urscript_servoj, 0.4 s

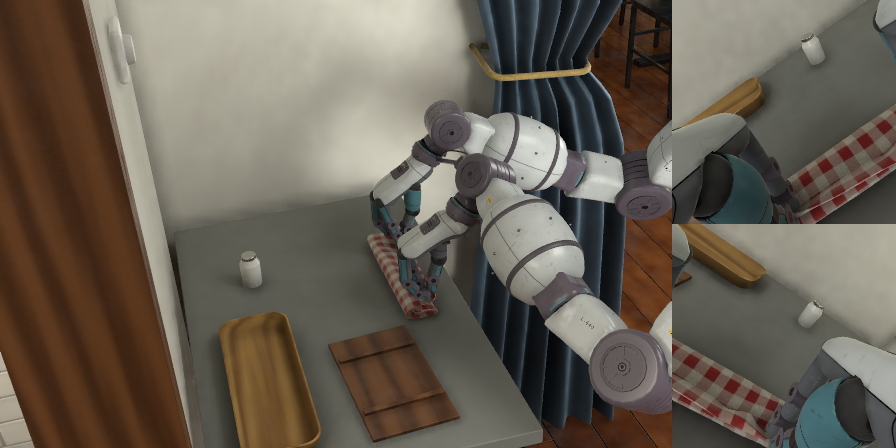R joints 37 22 -5 100 30 -82 -5, 739 -290 897, 0 0 -100, 96 27 0, 0, tips 21 49 154, 31 61 154, 6 60 154. L joints 58 9 -58 97 5 -101 71, 687 -106 894, -1 0 -100, -96 -28 1, 0, tips 21 -47 155, 30 -63 155, 6 -60 154. Torso joints 526. Base. Camera 653 1311 1912, 11 -85 -52, -99 -8 -9
servoj([0.6528, 0.3909, -0.0852, 1.7433, 0.5175, -1.4246, -0.0958]) # right
rq_move(255) # right
set_thumb([0.021, 0.049, 0.154]) # right
set_index([0.031, 0.061, 0.154]) # right
set_middle([0.006, 0.060, 0.154]) # right
servoj([1.0050, 0.1563, -1.0158, 1.6909, 0.0812, -1.7555, 1.2359]) # left
rq_move(255) # left
set_thumb([0.021, -0.047, 0.155]) # left
set_index([0.030, -0.063, 0.155]) # left
set_middle([0.006, -0.060, 0.154]) # left
set_torso([0.526])
set_base([0.000, 0.000, 0.0000])

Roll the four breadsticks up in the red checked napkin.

servoj([0.6563, 0.3912, -0.0855, 1.7410, 0.5178, -1.4263, -0.0958]) # right
set_thumb([0.025, 0.083, 0.140]) # right
set_index([0.028, 0.041, 0.145]) # right
set_middle([0.007, 0.051, 0.149]) # right
servoj([1.0072, 0.1545, -1.0144, 1.6889, 0.0821, -1.7564, 1.2342]) # left
set_thumb([0.026, -0.084, 0.139]) # left
set_index([0.028, -0.041, 0.145]) # left
set_middle([0.007, -0.051, 0.149]) # left
set_base([0.000, 0.000, -0.0001])
